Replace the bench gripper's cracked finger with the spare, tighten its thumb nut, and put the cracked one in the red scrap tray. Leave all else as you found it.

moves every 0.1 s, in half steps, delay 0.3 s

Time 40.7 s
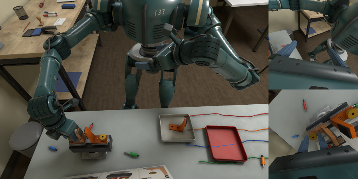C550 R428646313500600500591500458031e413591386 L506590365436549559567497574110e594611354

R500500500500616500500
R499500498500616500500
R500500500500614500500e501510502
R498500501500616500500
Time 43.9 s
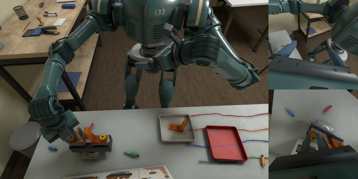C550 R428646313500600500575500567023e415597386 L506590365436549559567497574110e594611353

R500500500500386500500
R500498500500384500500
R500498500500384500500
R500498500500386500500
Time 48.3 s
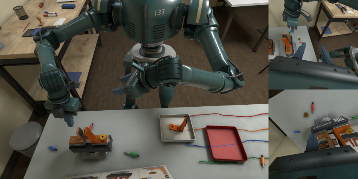C550 R427640324496598481599502488000e396591402 L478604342427559535542498591050e578609348

R483492524516524446500 L431566491499466493500
R482490522518524445500 L427572489499464493500
R481490521518524445500 L424574489498462494500
R481490521518524445500 L424574489498462494500
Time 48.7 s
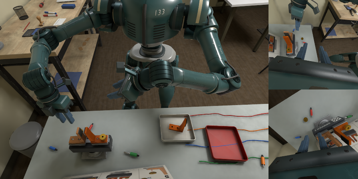C550 R423639328516598487596481478036e392592407 L470611341425561524528497596040e575611349

R481488521518524445500 L426574487499462493500
R479486519518524445500 L426574487499462493500
R479484519518524445500 L427574489498462494500
R478484520518524445500 L427576489498464494500
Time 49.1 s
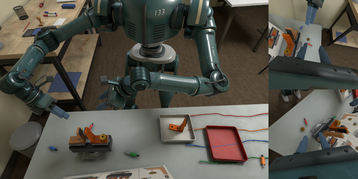C550 R420637332548588492579453460038e390596412 L456625339424565506505497600040e566615350

R477484519518524445500 L426574490498466494500
R477484516517522448500 L428574491498470494500
R477486513513518459500 L437574494499480496500
R479488512509512473500 L447574494499490498500
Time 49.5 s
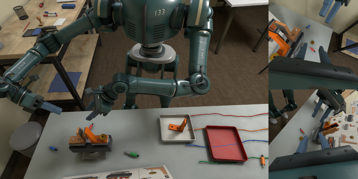C550 R415633337580559490542433439038e389602415 L439642337429569483476498597040e550620353

R486494508504506486500 L466566496
L488554497
L499534498
hold
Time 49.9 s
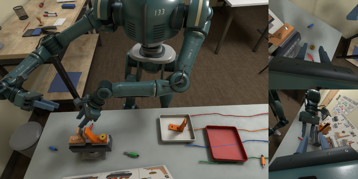C550 R410630340592535483514431429038e389606418 L426656335434571473462499592040e535623361

hold
hold
hold
hold
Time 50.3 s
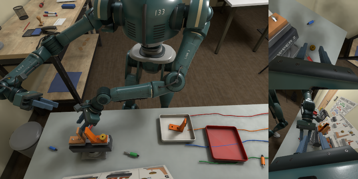C550 R409630340593532482510431428038e389606418 L423665335435570472461500592040e533625364

hold
R503500500
hold
R503500500
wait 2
L490516497500500500494
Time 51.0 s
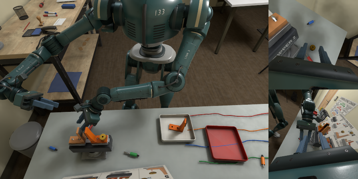C550 R409630340593532483510431428038e389606418 L423665335435570472461500592040e533625364

L481532495
L480536498
L489530499
L496526498
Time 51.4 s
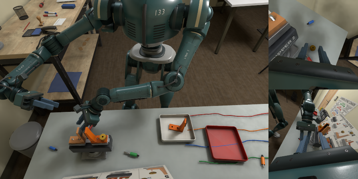C550 R410630340593532483510431428038e389606419 L422666335435570472461500592036e532625364

L499522498
L500514500
hold
hold
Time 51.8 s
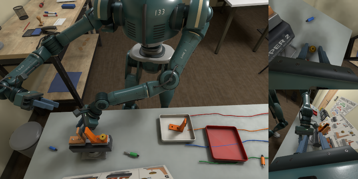C550 R410630340593532482510431428038e388606419 L420674334435570472461500592034e528626367

L500500500500498500466
hold
hold
hold
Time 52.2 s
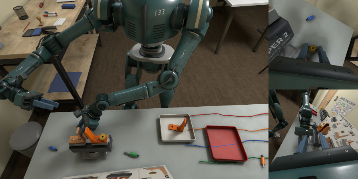C550 R409630340593532482510431428038e389606419 L420675334435570472461500592034e527626368

hold
hold
L501478504
R501500502502500499500 L499456508
R513502507504504492500 L500442510501500502500
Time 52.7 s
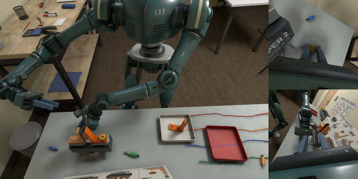C550 R410630340593532482510431428038e389606419 L420675334435570472460500592023e527626368

R523504513505508483500 L503442510507498505500
R528504513508514471500 L507440512517494518500
R531502513512518460500 L510438513529492530500
R531502513515520455500 L516438510538488541500
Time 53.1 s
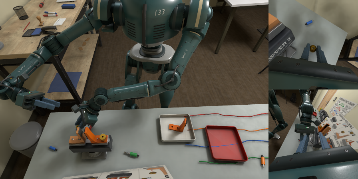C550 R411630341594529481506432427038e388607420 L420666336434570472460499592023e529625366

R528500513515520455500 L520438509542486546500
R527500512514520453500e499526550 L523440510543486548500
R527502512515520452500 L523440507543486548500
R526502510515520452500 L527438504543486548500
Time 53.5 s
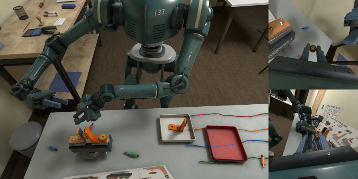C550 R418630344595504470478441422038e387614430 L422653338421558481457469585023e537628364

R526502510513520456500 L527438504543486548500
R525500506511516463500 L529438505543486548500
R526498500509512473500 L528440503541486544500
R525494493504506486500 L524450501530488535500
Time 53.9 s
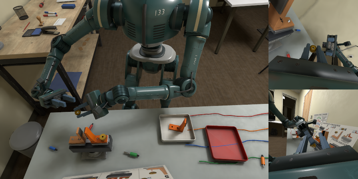C550 R423631346588480458453460421038e387620440 L427641340408537487464436568023e548638367

R523492490 L517462502519492523500
R514494492 L508480501510496513500
R506498498500500500500 L503494500
hold
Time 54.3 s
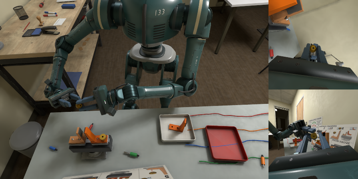C550 R429630346578466448439476424038e389624446 L434628340402510483484411542023e553646376

L500500500
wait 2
R509498493500500500496
R518496488
R520494487
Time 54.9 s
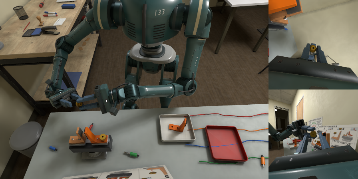C550 R430629345578466448439476424038e389624445 L434627340402507483487409539023e553648378

R518494488
R517494489
R515494490
hold
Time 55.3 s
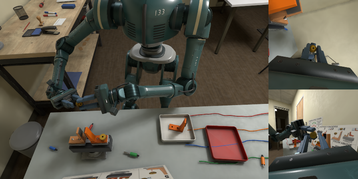C550 R433629343578466448439476424034e390625444 L434627340402507483487409539023e553648378

hold
R500500500
R500500500500500500466
hold
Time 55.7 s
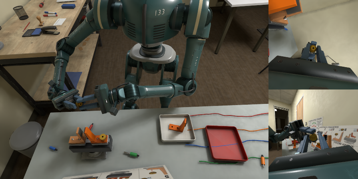C550 R435627341578466448439476424034e390626442 L434627340402507483487409539023e553648378

hold
hold
hold
hold
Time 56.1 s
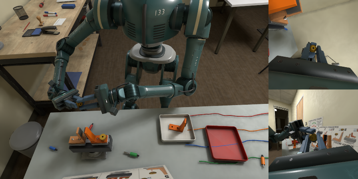C550 R435627341578466448439476424024e390626442 L434627340402507483487409539023e553648378

L500500500500500500519
hold
hold
hold
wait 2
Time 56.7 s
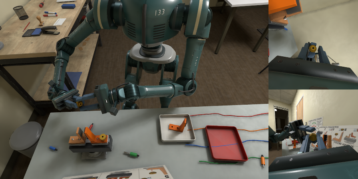C550 R435628341578466448439476424023e390626442 L434627340402507483487409540039e553648378

R497500502
R489504506
R485506510 L500500500500500500503
R483508511
R483508511 L500490497495504497508
R483506511 L503474490488508492500
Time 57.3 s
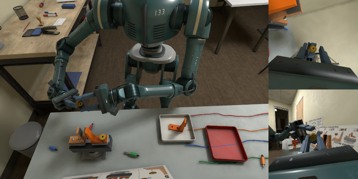C550 R435628342578466448439476424023e390625443 L434627340402507483487409539042e553648378

R482506509501500502500 L506462485476514483500
R481508505504500505500e491484505 L506460482463522473500
R480510501510502515500 L508464478455528467500
R482512497520502528500 L511470468454530465500
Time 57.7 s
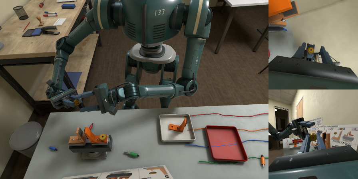C550 R431629344578466448439476424023e390625444 L434624339402509485486411543050e554645374

R482516494527502537500 L514480463453530463500
R481516492531504545500 L515490458453530463500
R478518492533504548500 L517500453451530465500
R478518492533504548500 L518504449451530465500
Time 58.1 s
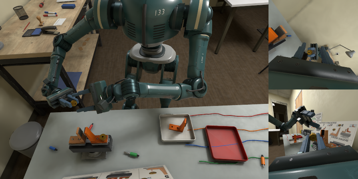C550 R427632345581479445441475423023e386619446 L436617335404528498479432570050e555628358

R477516493533502548500 L518510449453530463500
R477516493532502546500 L518512449454530465500
R475516494532504546500 L517514451459526471500
R475516497533504545500 L515516455470518478500
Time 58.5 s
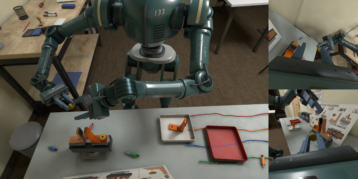C550 R424635343581514443447475419023e381607447 L439616326413549503482462591050e552612350

R471512495530504540500 L511514466482510487500
R474508493521504529500 L505506483
R481506495512502518500 L502502496
hold
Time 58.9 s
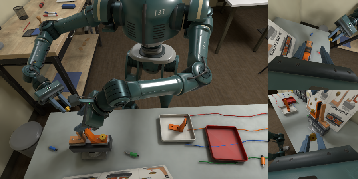C550 R419638342568552449454477414023e380599444 L443618316427568501497495600050e547601348

hold
hold
L491524502500500500488
L481546502
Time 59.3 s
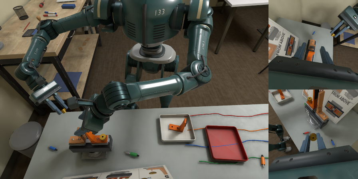C550 R414640341556571457456481412023e380597440 L444620313430571500500500600050e546600347

L473556501
L467550501
L471540502
L476528502
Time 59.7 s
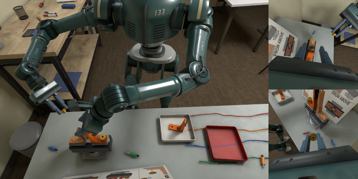C550 R414640341556571457456481412023e380597440 L442625313430571500500500600040e545602348

L487514500
hold
hold
L502500499500500500462
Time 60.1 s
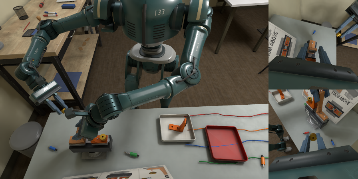C550 R414640341556571457456481412023e380597440 L436633313430571500500500600038e539604351

hold
hold
hold
hold
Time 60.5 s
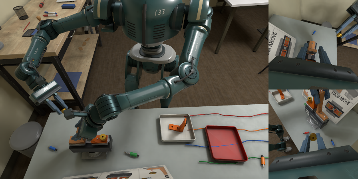C550 R414640341556571457456481412023e380597440 L436634313430571500499500600035e538604351

hold
L500484500
L500464500
L500442500
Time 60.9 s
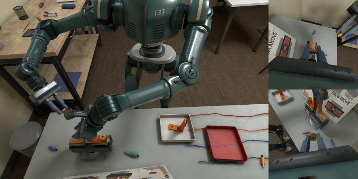C550 R414640341556571457456481412023e380597440 L436634313430571500499500600023e538604351

L500428500
L500406500500498500500
L503394500500496500500
L524402501500492500500
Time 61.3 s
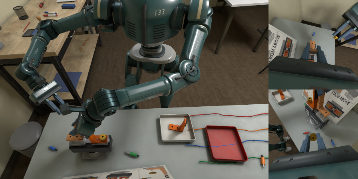C550 R414640341556571457456481412023e380597440 L436625313430571500500500600023e538601350

L552424502500490500500e546482481
L585456501501488502500
L605478503501488502500
L615492506502488499500
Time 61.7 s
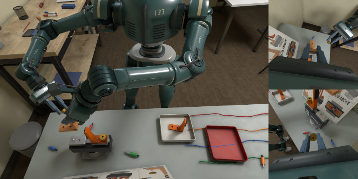C550 R414640341556571457456481412023e380597440 L439605313430571496495500600023e539591348

L617494506502488499500
L617498506502488499500
L616500505500488500500
L615500506500488500500
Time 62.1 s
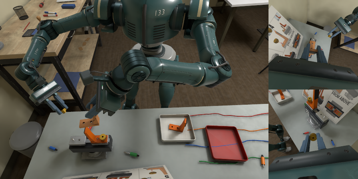C550 R414640341556571457456481412023e380597440 L461600314430571490486500599023e559593344

L616502507502488499500
L617502506502488499500
L617502506502488499500
L617502506502488499500
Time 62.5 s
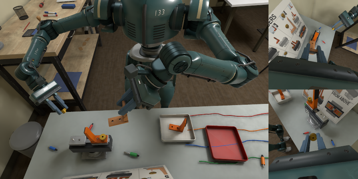C550 R414640341556571457456481412023e380597440 L482600315431571484478501598023e582597346

L616500505501488502500
L616500505500488500500
L619502505500488500500
L616502505502488499500
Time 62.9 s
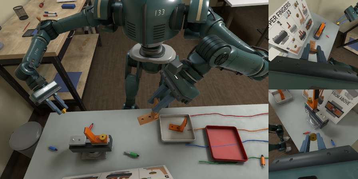C550 R414640341556571457456481412023e380597440 L509600317434571477468500595023e603598354

L616502505502488499500
L615508506500488500500
L613516507500488500500
L607534506500488500500
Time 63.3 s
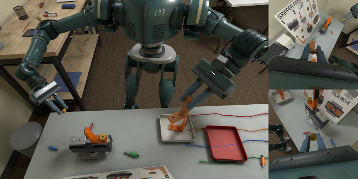C550 R414640341556571457456481412023e380597440 L534600318436571471459500591023e622596368

L601552504500488500500
R499500498 L588572504499488498500
L577586503500488497500
L567596503502488499500
